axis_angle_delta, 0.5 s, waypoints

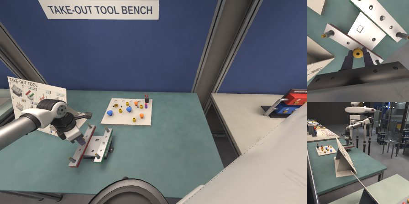R 649 134 106, 0 0 -100, -96 -29 0, 28. Base. Camera 241 -40 628, 62 -35 -70, -49 -87 0

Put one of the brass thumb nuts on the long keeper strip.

position: 0.1 -0.1 -0.9; rotation: -0.21 -0.66 -0.73 0.1; gripper: 0.0
base: 0.0 0.0 0.0
